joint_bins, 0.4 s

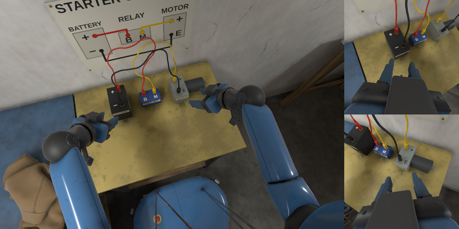R joints 4 -15 109 26 -63 -42, 463 -157 124, 55 35 -76, 54 -84 0, 56. L joints 8 -13 112 28 -70 -46, 469 170 146, 53 -37 -77, -58 -82 -1, 41. Torso joints 782. Base. Camera 174 52 767, 36 -14 -92, -31 -95 2

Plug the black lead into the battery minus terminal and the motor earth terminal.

147 115 152 135 109 115 152 147 115 152 135 109 116 152 128 128 128 128
